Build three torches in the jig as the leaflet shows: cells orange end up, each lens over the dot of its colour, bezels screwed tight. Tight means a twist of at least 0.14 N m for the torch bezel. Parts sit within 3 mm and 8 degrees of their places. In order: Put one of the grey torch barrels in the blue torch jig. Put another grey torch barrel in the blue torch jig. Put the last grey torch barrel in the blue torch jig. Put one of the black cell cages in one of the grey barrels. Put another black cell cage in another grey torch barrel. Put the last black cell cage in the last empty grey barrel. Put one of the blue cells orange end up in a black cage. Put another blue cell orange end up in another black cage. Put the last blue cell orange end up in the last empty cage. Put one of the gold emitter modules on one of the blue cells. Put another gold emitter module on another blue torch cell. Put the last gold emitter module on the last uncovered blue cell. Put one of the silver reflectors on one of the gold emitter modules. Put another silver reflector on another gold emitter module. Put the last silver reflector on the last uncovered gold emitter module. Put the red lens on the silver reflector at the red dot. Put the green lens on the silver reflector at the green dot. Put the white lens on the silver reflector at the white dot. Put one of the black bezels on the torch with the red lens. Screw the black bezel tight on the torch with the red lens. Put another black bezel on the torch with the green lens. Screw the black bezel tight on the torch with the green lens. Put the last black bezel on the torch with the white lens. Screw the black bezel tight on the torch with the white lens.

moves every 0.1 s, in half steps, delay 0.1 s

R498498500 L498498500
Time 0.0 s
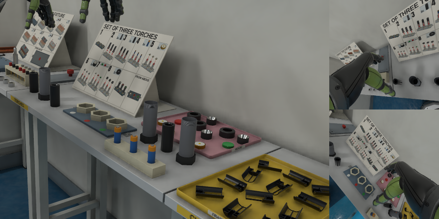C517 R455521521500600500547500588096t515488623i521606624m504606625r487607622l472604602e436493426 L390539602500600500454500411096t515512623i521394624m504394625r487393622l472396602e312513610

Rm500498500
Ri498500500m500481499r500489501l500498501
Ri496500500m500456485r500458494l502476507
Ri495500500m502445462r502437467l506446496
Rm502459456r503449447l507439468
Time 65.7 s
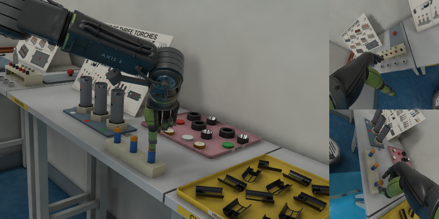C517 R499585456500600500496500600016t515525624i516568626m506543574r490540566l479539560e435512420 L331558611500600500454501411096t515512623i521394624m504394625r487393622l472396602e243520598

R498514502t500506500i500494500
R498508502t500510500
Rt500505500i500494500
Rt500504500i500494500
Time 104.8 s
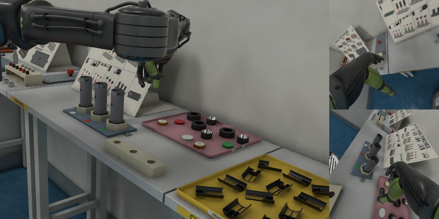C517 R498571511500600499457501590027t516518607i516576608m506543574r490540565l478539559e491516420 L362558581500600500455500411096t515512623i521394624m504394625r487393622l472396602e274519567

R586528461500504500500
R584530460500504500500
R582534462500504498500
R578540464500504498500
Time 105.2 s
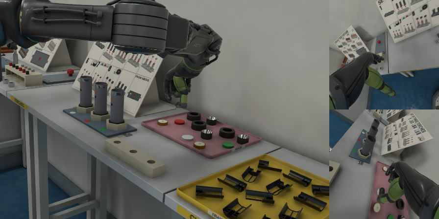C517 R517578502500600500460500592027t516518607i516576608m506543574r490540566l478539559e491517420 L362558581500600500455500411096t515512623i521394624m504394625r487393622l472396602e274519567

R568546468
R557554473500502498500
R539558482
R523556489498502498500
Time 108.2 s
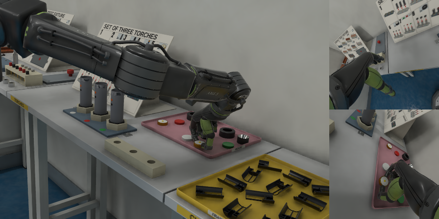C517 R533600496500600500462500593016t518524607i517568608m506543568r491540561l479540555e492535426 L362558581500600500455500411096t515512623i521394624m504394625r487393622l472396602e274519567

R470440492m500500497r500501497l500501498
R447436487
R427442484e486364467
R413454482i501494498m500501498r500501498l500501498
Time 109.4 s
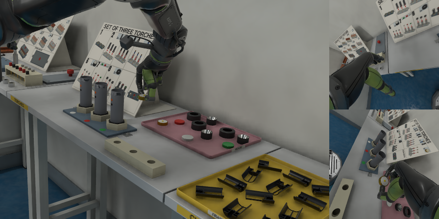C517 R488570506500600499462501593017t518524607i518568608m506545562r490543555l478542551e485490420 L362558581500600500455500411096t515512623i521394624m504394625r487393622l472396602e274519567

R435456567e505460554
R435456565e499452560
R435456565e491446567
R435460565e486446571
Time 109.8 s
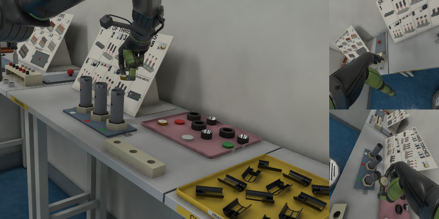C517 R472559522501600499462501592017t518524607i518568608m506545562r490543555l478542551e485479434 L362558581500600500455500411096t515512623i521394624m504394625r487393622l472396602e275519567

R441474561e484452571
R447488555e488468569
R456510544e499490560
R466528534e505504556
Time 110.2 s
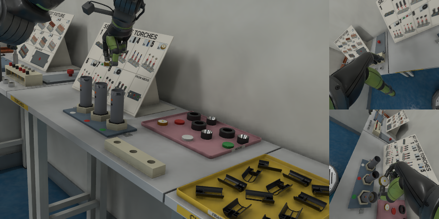C517 R461557534501600499462501592017t518524607i518568608m506545562r490543555l478542551e482471450 L362558581500600500455500411096t515512623i521394624m504394625r487393622l472396602e274519567

R479546523
R489556513
R494548504
R498530500
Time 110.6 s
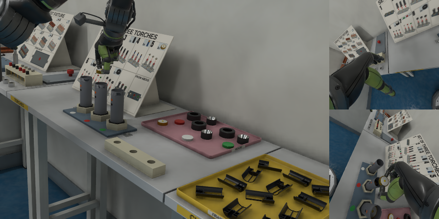C517 R457568539500600499462501592017t518524607i518568608m506545562r490543555l478542551e483473461 L362558581500600500455500411096t515512623i521394624m504394625r487393622l472396602e274520567

R500514498
R502502498502500500500
hold
R500498498
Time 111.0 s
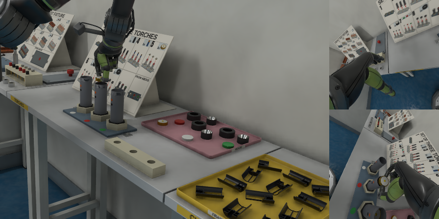C517 R457571539500600500462500592017t518524607i518568608m506545562r490543555l478542551e483473462 L362558581500600500455500411096t515512623i521394624m504394625r487393622l472396602e274519567

hold
R498502500t500502499m500500501r500500501
R498508502500500502500i501495498l500500501
R500510504i500495498m500500502r500499501
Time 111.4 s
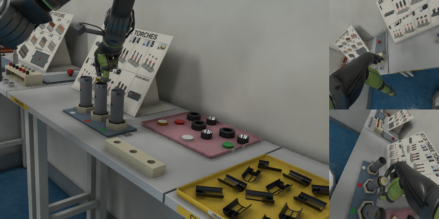C517 R456572539499600500462500592017t518524607i518568608m506545563r490543556l478542551e483474463 L362558581500600500455500411096t515512623i521394624m504394625r487393622l472396602e274519567

R500508502r500499501
R500504500m500499501l501499501
Rt500501499i501497498
R500500498t500501500i500499500m500500499l500501500
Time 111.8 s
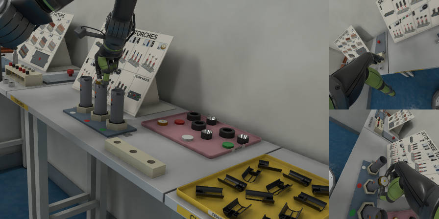C517 R457573540499600500462500592017t518524607i517568608m506545564r490542557l478541552e484475465 L362558581500600500455500411096t515512623i521394624m504394625r487393622l472396602e274519567

Rt500499500i500501500l500501499
R500500498t499496500i499503500m500501500
Rt499496500
Ri500503500
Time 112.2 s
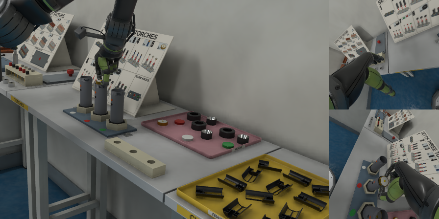C517 R457574540499600500462500592022t517521607i517571608m506545564r490542557l478542551e484475465 L362558581500600500455500411096t515512623i521394624m504394625r487393622l472396602e274519567

Ri500502500l500500501
Rt500501500m500499505r500499504l500500503
Rm500498507l501498505
Rm500499507l500499503
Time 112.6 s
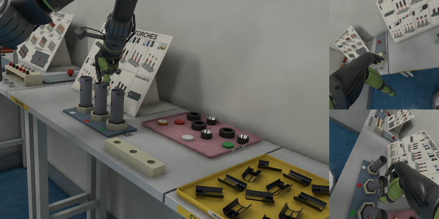C517 R457574540499600500462500592023t517521607i517573608m506544568r490541560l478541554e484475465 L362558581500600500455500411096t515512623i521394624m504394625r487393622l472396602e274519567

R500498496m500500505r500500502l501498504
Rm500500503r500500502
Rm500500502r500500502l501499503
Rr500500502
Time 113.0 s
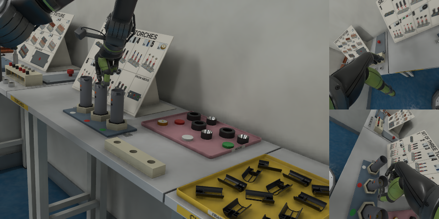C517 R457574540499600500462500592022t517521607i517573608m506544574r490541563l479539558e484475464 L362558581500600500455500411096t515512623i521394624m504394625r487393622l472396602e274519567

Rr500500502
R500490498t499497500i499503500l500500501
R500478498r500500501
R514468497500504500500r500499501
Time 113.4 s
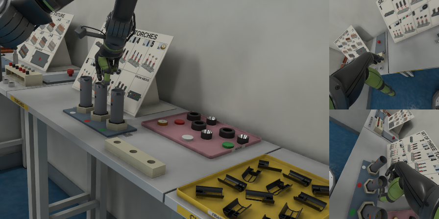C517 R457572540499600500462500592025t516519607i516575608m506544574r490541565l478539560e484475463 L362558581500600500455500411096t515512623i521394624m504394625r487393622l472396602e274519567

R538464496500508500500
R566466495500512500500e515516449
R586476494500520500500
R594484493500526500500
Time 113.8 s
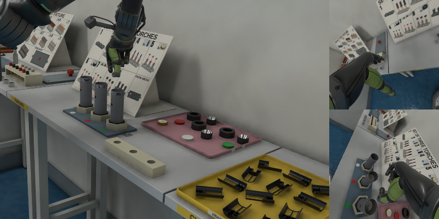C517 R473565539499600500474500597026t516518607i516576608m506544574r490540566l478539560e486477453 L362558581500600500455500411096t515512623i521394624m504394625r487393622l472396602e274519567

R594488493500526498500
R588494495500524498500
R578504494500522498500
R568516494500520498500e504508504
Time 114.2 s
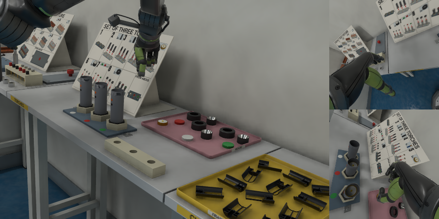C517 R490564538499600500490499599026t516518607i516576608m506544574r490540566l478539560e488481447 L362558581500600500455500411096t515512623i521394624m504394625r487393622l472396602e274519567

R562528495500520498500
R552540495498520500500
R542554498500520500500
R534568496500522498500
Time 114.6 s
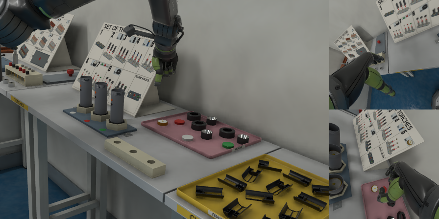C517 R503576537499600500507500600026t516518607i516576608m506544574r490540566l478539560e490484451 L362558581500600500455500411096t515512623i521394624m504394625r487393622l472396602e274519567

R526578497500524498500
R516578497500522498500
R508574498500516498500
R504558498502508498500
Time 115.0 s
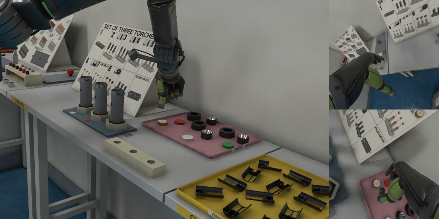C517 R506593537500600499521501598026t516518607i516576608m506544574r490540566l478539560e490487464 L362558581500600500455500411096t515512623i521394624m504394625r487393622l472396602e274519567

R500540498
R498522496500502500500
hold
hold
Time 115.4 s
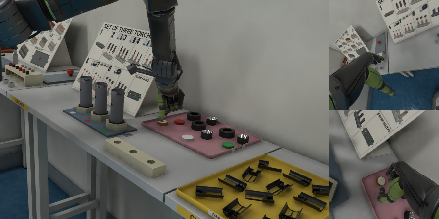C517 R506597537500600500522500597026t516518607i516576608m506544574r490540566l478539560e491490468 L362558581500600500455500411096t515512623i521394624m504394625r487393622l472396602e274519567

R500496500
hold
hold
R498508504
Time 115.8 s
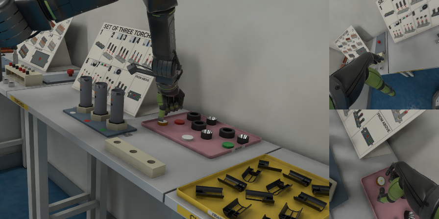C517 R506597537500600500522500597026t516518607i516576608m506544574r490540566l478539560e491490468 L362558581500600500455500411096t515512623i521394624m504394625r487393622l472396602e274519567

R496518508
R496520506
R498516504t501505500i501495500
R500510500
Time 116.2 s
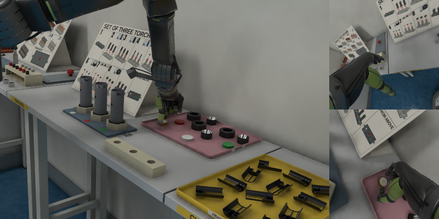C517 R506602539500600500522500598023t517521607i517573608m506544574r490540566l478539560e491493472 L362558581500600500455500411096t515512623i521394624m504394625r487393622l472396602e274519567

R500504498i501495500
Ri501495500
Ri501495500
Ri500499500
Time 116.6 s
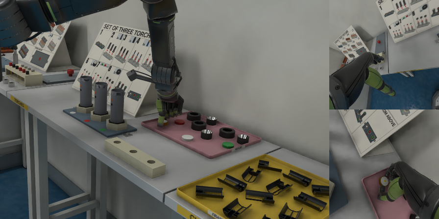C517 R506602538500600500522500598018t517523607i518568608m506544574r490540566l478539560e491493472 L362558581500600500455500411096t515512623i521394624m504394625r487393622l472396602e274519567

Rt500501499i500499499
Rt500504498i500497498m500500497r500500497l501500497
Ri500496498
Rt500504499i501494499m500500497r500500497
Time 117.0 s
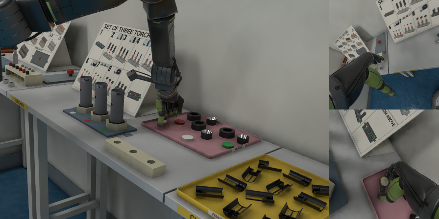C517 R506602538500600500522500597017t517524606i517568607m506544572r490540563l479539557e491493472 L362558581500600500455500411096t515512623i521394624m504394625r487393622l472396602e274519567

Rt500504499m500500497r500500497l501501497
R498492498m500500497
R498482498i500495498m500500497r500500497
R498464500500498500500m500500497r500501497l500500498
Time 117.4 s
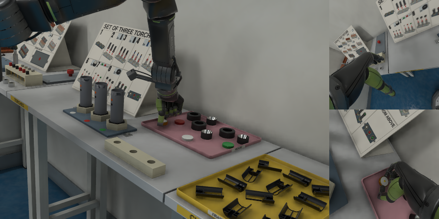C517 R506601538500600500522500597017t517524607i517568608m506544568r490540560l479540555e491492471 L362558581500600500455500411096t515512623i521394624m504394625r487393622l472396602e274519567

R498446500500496500500
R494424500500492500500m500500497r500501497l500500498
R490406501500488500500e493462444
R482398503500486500500e491466444
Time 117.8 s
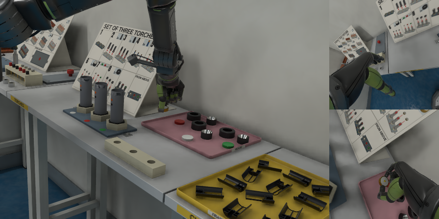C517 R505585539500600500517500599017t517524607i517568608m506544565r490541557l479540552e490485462 L362558581500600500455500411096t515512623i521394624m504394625r487393622l472396602e274519567

R474402505500482500500m500501498r499501499l500501499e491474446
R468414508500482500500
R462426510500484500500
R455442512500486500500r500502499l500501499
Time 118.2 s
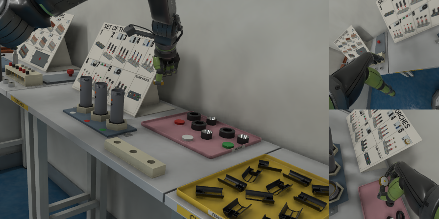C517 R499566540500600500504500600017t517524607i517568608m506545563r490542556l478541552e488479453 L362558581500600500455500411096t515512623i521394624m504394625r487393622l472396602e274519567

R445456513500488500500
R437472515500488502500
R431486518500486500500
R419500518498484500500
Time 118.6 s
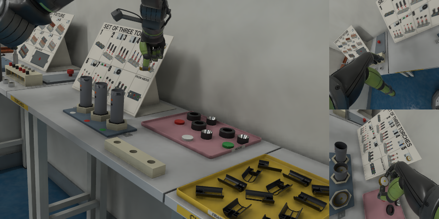C517 R486560544501600500494500600017t517524607i517568608m506545563r490543556l478542551e484474455 L362558581500600500455500411096t515512623i521394624m504394625r487393622l472396602e274519567

R407506523500484500500e488486541
R401510523500482502500e492496542
R397510523500480502500e491498549
R397512525500482500500e485496557
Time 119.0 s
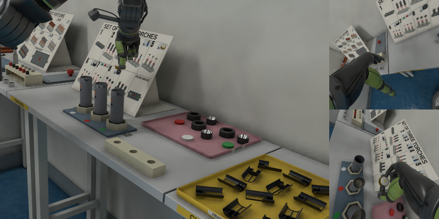C517 R464563550500600499480501598017t517524607i517568608m506545563r490543556l478542551e481472465 L362558581500600500455500411096t515512623i521394624m504394625r487393622l472396602e274519567

R401514525502482500500e479496561
R409520521502486502500e485506559
R427524516500492502500e500524546
R454526508e514536531
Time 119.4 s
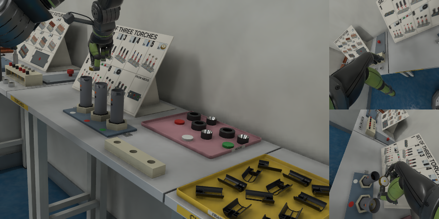C517 R445567555501600499470501595017t517524607i517568608m506545563r490543556l478542551e479473478 L362558581500600500455500411096t515512623i521394624m504394625r487393622l472396602e274519567

R478522503e519536515
R492510500502500502500
hold
hold
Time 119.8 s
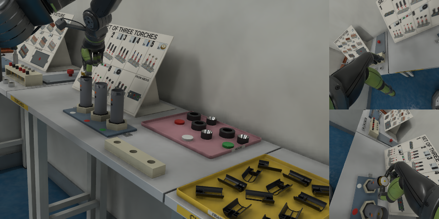C517 R442570556500600500470500595017t517524607i517568608m506545563r490543556l478542551e481478480 L362558581500600500455500411096t515512623i521394624m504394625r487393622l472396602e274520567

hold
R498502500498500502500e504508504
R498508502t500503499i501495498r500499501l500500501e508516506
R500510502498500502500m500500501e510518505
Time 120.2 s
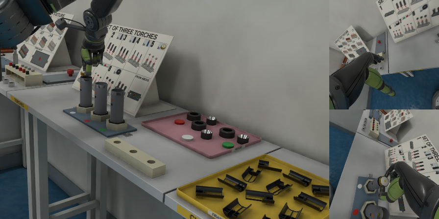C517 R441571556499600499470501595017t517524607i517568608m506545563r490543556l478542551e482480480 L362558581500600500455500411096t515512623i521394624m504394625r487393622l472396602e274519567

R502510502t500502499l501499501e510520503
Rm500500502r500500501l501499501e510518499
R500502496i501497499m500500501
R500500496t500501500i500499500m500500499l500501500
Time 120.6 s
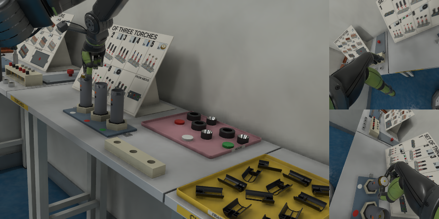C517 R442573557498600498470501595017t517524607i517568608m506545565r490542557l478541552e484483480 L362558581500600500455500411096t515512623i521394624m504394625r487393622l472396602e274519567

R500502498t500499500i500501500m500500499r500500499
Rt499496500i499503500
Rt499496501i499504500
Rt499497500
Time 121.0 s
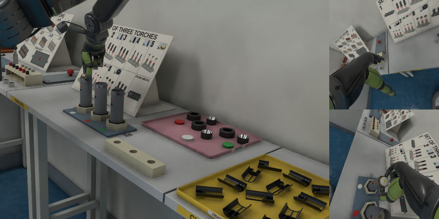C517 R442573557498600498470501595022t517521607i517570608m506545564r490542557l478542552e484483481 L362558581500600500455500411096t515512623i521394624m504394625r487393622l472396602e274519567

Rt500500499i500503500r500500501
Rt500501499m500499504r500499504l500499501
R500496498m500499507l501497503e504506498
R500488498m500499507l500499503e506506494
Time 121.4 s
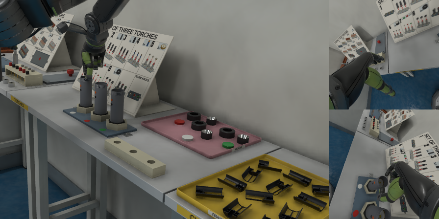C517 R442573557498600498470501595023t517521607i517573608m506544567r490542560l478541553e484484480 L362558581500600500455500411096t515512623i521394624m504394625r487393622l472396602e274519567

R500478498i500499500m500500506r500498504l501498504e507502488
R500462498m500500504l501498503e509500480
R500448498r500498503l501499503e505492476
R500442496r500500502e501486476
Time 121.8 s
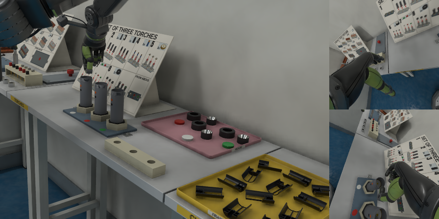C517 R442566557498600498470501595022t517521607i517572608m506544573r490539564l479538557e486483476 L362558581500600500455500411096t515512623i521394624m504394625r487393622l472396602e274519567

R498442498m500500501
R498454498r500501501l500500501
R500472498r500501501l500500501
R502486498l500500501
